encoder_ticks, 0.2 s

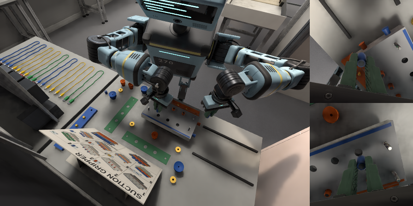R joints 135 13 -95 96 105 -88 101, 461 2 135, 1 -2 -100, -33 -94 1, 14. L joints 144 52 -99 115 -71 94 -87, 442 238 175, 0 0 -100, 50 -87 0, 14. Torso joints 380. Base. Camera 841 85 729, -56 -15 -82, -30 95 3
3587,2190,967,3135,3244,1047,3200,14,3691,2641,923,3362,1238,3115,1057,14,380,0,0,2048

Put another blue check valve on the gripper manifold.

3572,2180,959,3128,3227,1060,3202,7,3691,2641,924,3362,1238,3115,1057,7,380,0,0,2048
